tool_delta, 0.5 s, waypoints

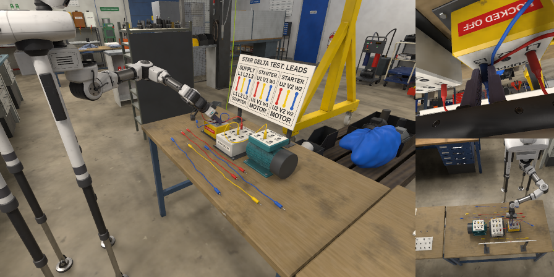R 57 507 1160, 61 73 30, -44 1 90, 11. Base. Camera 610, 0 47 88, 100 1 0

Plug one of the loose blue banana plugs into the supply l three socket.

R507500508500502500489 B500500500
